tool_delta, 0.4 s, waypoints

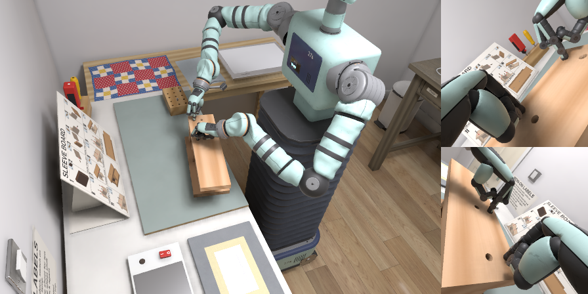R -61 860 1019, -8 93 -35, -46 -35 -81, 0, tips 18 37 68, 15 39 104, 5 36 63. L -39 860 907, -35 92 17, 92 38 -14, 0, tips 18 -37 68, 15 -40 104, 5 -37 62. Base. Camera 1867, 3 70 71, 100 -5 0

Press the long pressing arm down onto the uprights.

R498498510502500501500t500500501i499503501m500500501 L497502511498500500500t500500500i499498500m500500500 B500500500
